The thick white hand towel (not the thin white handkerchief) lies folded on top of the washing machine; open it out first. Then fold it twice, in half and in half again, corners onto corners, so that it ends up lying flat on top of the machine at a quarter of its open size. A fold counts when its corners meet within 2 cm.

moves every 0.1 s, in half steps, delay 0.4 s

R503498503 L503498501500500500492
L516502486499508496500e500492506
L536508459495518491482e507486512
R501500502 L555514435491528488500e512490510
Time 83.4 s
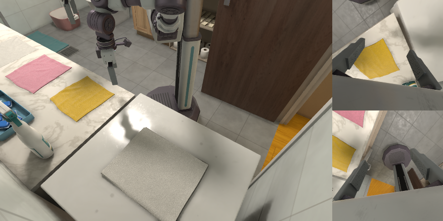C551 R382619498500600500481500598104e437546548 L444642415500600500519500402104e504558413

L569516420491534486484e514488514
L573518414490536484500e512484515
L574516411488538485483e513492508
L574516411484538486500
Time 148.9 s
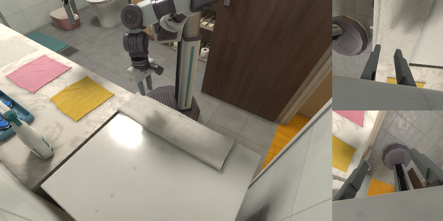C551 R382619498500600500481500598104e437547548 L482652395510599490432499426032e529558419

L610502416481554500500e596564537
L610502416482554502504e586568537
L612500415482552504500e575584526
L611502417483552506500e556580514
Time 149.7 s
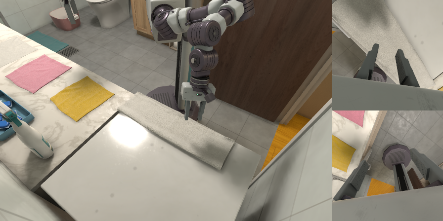C551 R382619498500600500481500598104e437547548 L528651358490593464401488498040e567578436

L553498459491524503500
L521498486
hold
hold
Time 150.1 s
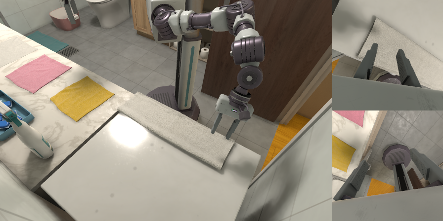C551 R383619498500600500481500598104e437547548 L550652341469587462408483536044e568586431

L497534503511508502500
L494568502522514503503
L495576498522514501500
L498566501515510501500
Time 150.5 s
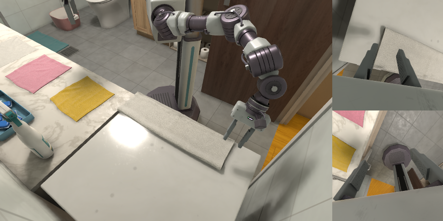C551 R382619498500600500481500598104e437547548 L557652336463585463413483546044e563587425

L500550506
L500536506500500500490
L498522507
L494514506499500498478
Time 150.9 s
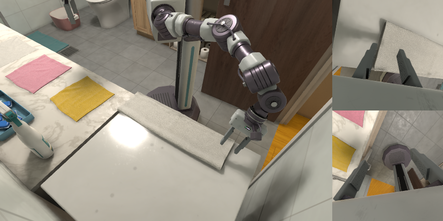C551 R382619498500600500481500598104e437547548 L556663336460588476417476550047e554593414

L489508506
L486506507500500500480
L486506509
L489506510500500500490
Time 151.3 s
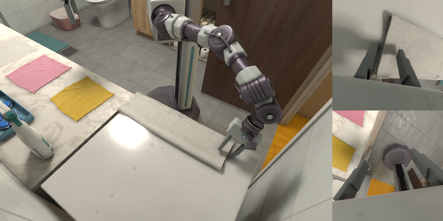C551 R383619499500600500481500598104e437546548 L556672336459589479418474551041e554598411

L488504509500500500494
L488506509500500500495
L491506505
hold
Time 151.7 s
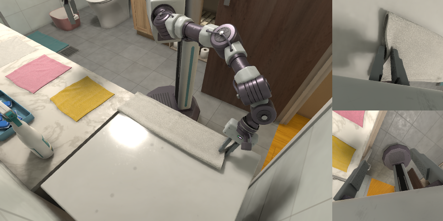C551 R382619498500600500481500598104e437547548 L553674337459589479418474551013e556598413

hold
L504492499
L509478495499500498500
L519474489497500497500
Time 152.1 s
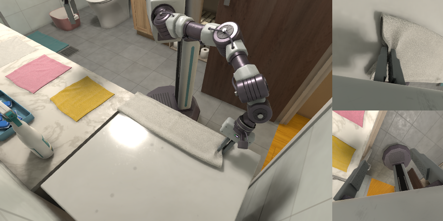C551 R382619499500600500481500598104e437547548 L551674338460589479418475551006e558597415

L527476486495502498500
L530482483495502498500
L527486482495502498500
L517492489
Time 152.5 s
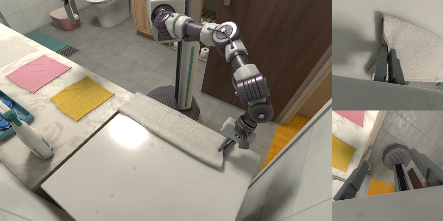C551 R382619498500600500481500598104e437547548 L552673337460589479418475551006e556596414

hold
hold
hold
hold
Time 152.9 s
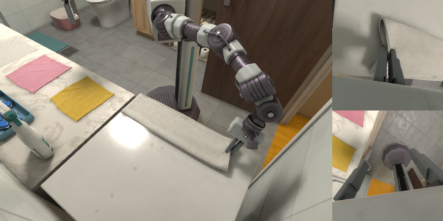C551 R382619498500600500481500598104e437547548 L557669333461589477418479553006e552597410

L501498502
L499496503499500496500
L488478513493500486500
L475454524486502473500
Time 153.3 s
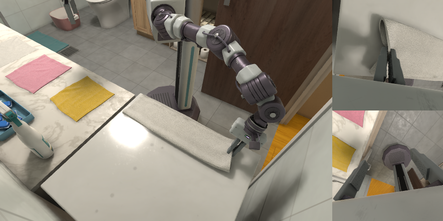C551 R382619498500600500481500598104e437546548 L558668333462589476418479553006e552597410

L463440533480504467500e558444577
L452444539476502464500e557476571
L447448541476502462500e546494556
L437446544476502464500e527490539
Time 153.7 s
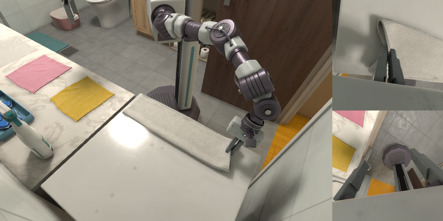C551 R382619498500600501481499598104e437547548 L556666334468591473417487554006e554594413

L425444551478500468500
L419442557481500477500
L415444560488502485500
L416448562494502489500e458432502
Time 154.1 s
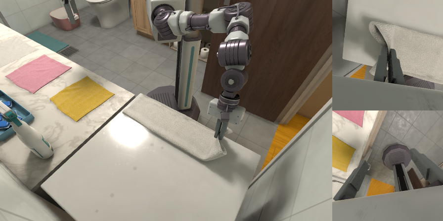C551 R382619499500600500481500598104e437547548 L546654342493590458418519555006e566586429

L414452563497500492500
L412456564499500496500
L411462564501500497500
L407476567505498496500
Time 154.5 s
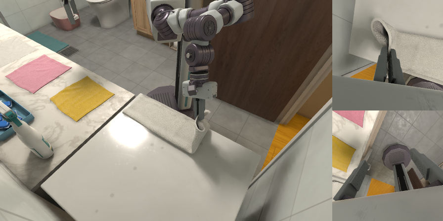C551 R382619498500600500481500598104e437547548 L528641353507584446423539551006e565577434

L407498567507496495500
L411528566509496495500
L416552562509496495500
L425570557509496495500
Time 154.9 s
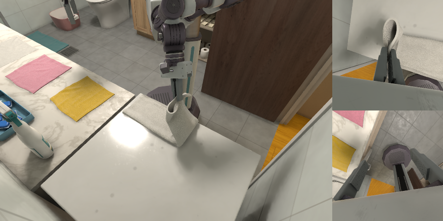C551 R382619498500600500481500598104e437546548 L509632366510582444425543550006e554562434

L436580553509496497500
L448580544509496497500e398510454
L463564533e413506472
L482536519e450502486
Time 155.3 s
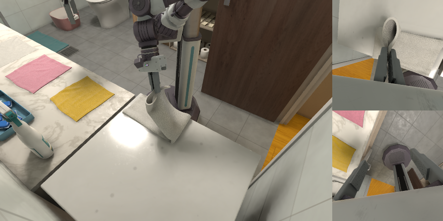C551 R382619498500600500481500598104e437546548 L490638379516584447426545550006e534553427

hold
hold
L503498503
hold
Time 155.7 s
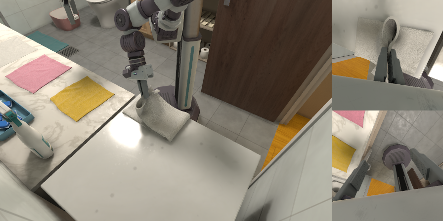C551 R382619498500600500481500598104e437546548 L479653386519585451426545550006e513553419

hold
hold
hold
L485502512491498488500
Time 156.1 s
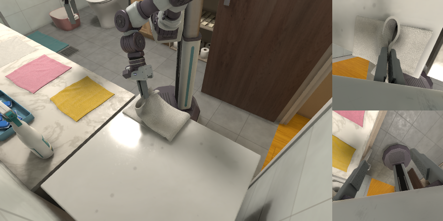C551 R383619498500600500481500598104e437546548 L479653387518586452426544550006e511553418

L467510520485498476500
L458526524482500473500
L463536522486500478500
L475540518489500483500
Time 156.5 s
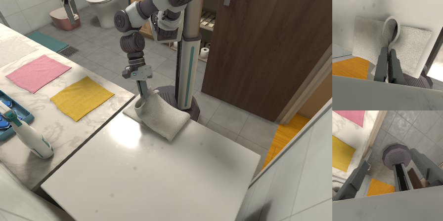C551 R383619498500600500481500598104e437546548 L479653387519585451426545550006e511553418

L484542514491500488500
L491540512494502494500
L493534509497502497500
L496518506499500498500
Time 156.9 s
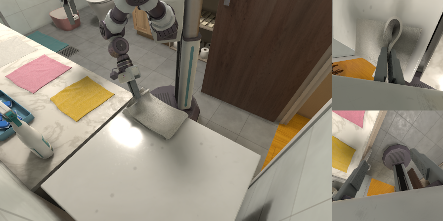C551 R382619498500600500481500598104e437546548 L470659391535574442436564543006e477554421

hold
hold
hold
L501496504500500500506
